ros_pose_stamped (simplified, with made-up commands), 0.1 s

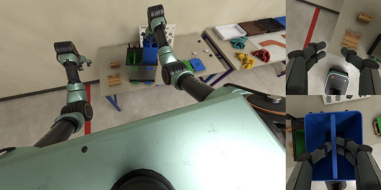R 735 -255 439, 39 -9 -92, -27 -96 -2, 4, tips 0 -10 145, 12 11 145, -12 11 146. L 689 259 377, 39 11 -91, 23 -97 -2, 31, tips 0 25 146, 12 -23 147, -12 -24 147. Base. Camera 115 -17 922, 40 -11 -91, -27 -96 0
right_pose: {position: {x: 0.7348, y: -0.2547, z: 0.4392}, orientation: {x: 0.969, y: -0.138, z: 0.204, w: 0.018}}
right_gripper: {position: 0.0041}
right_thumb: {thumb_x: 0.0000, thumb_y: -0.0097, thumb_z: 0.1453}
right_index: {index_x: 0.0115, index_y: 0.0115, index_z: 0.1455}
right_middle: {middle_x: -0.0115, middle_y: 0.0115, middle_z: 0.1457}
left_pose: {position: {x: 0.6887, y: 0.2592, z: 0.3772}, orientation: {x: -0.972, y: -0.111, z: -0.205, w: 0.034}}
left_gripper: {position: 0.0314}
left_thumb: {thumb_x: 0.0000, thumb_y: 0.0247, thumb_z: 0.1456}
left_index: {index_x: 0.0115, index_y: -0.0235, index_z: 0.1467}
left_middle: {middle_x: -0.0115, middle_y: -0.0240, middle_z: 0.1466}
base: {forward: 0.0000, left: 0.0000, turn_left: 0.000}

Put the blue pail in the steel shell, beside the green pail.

right_pose: {position: {x: 0.7333, y: -0.2549, z: 0.4110}, orientation: {x: 0.969, y: -0.138, z: 0.205, w: 0.018}}
right_gripper: {position: 0.0000}
right_thumb: {thumb_x: 0.0000, thumb_y: 0.0103, thumb_z: 0.1353}
right_index: {index_x: 0.0115, index_y: -0.0054, index_z: 0.1375}
right_middle: {middle_x: -0.0115, middle_y: -0.0061, middle_z: 0.1370}
left_pose: {position: {x: 0.6885, y: 0.2594, z: 0.3773}, orientation: {x: -0.972, y: -0.111, z: -0.205, w: 0.034}}
left_gripper: {position: 0.0311}
left_thumb: {thumb_x: 0.0000, thumb_y: 0.0248, thumb_z: 0.1456}
left_index: {index_x: 0.0115, index_y: -0.0235, index_z: 0.1468}
left_middle: {middle_x: -0.0115, middle_y: -0.0242, middle_z: 0.1466}
